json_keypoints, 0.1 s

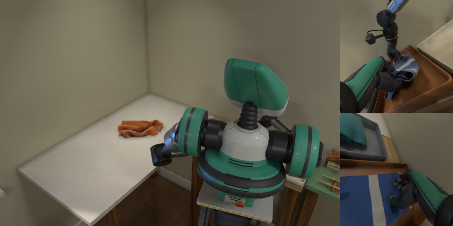R 617 -31 22, 0 0 -100, 87 49 0, 31, tips 15 24 124, 21 70 125, 4 70 125, -13 71 121, -28 73 109. L 462 22 49, 45 -15 -88, -84 28 -47, 0, tips 15 -34 125, 20 -50 126, 4 -49 126, -13 -47 122, -28 -90 109. Base. Camera -930 -26 1072, 81 28 -51, 32 -95 0
{"right": {"points": [617.6, -30.4, 142.4, 595.2, -43.1, 22.5, 639.4, -18.1, 22.4], "thumb": [15.1, 24.0, 124.0], "index": [21.0, 69.9, 125.4], "middle": [4.1, 69.7, 125.3], "ring": [-12.7, 70.6, 121.4], "little": [-27.9, 72.6, 109.5]}, "left": {"points": [408.1, 40.4, 154.5, 453.2, 25.1, 43.9, 470.3, 19.4, 53.5], "thumb": [14.8, -34.1, 124.9], "index": [19.8, -50.2, 125.5], "middle": [4.3, -49.0, 125.9], "ring": [-12.5, -46.9, 121.7], "little": [-28.0, -90.2, 108.9]}, "base": [0.0, 0.0, 0.000]}

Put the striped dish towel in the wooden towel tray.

{"right": {"points": [623.0, -31.6, 141.6, 600.9, -44.2, 21.6, 645.3, -19.1, 21.6], "thumb": [15.1, 24.1, 125.0], "index": [21.0, 70.1, 125.4], "middle": [3.1, 70.7, 125.3], "ring": [-12.7, 70.6, 121.5], "little": [-27.9, 72.5, 109.5]}, "left": {"points": [414.2, 37.7, 153.1, 459.3, 23.0, 42.4, 476.0, 17.4, 51.7], "thumb": [17.1, -54.7, 117.4], "index": [19.5, -38.6, 121.4], "middle": [4.6, -43.2, 123.0], "ring": [-12.5, -46.8, 121.7], "little": [-27.6, -90.4, 109.0]}, "base": [0.0, -0.1, 0.000]}
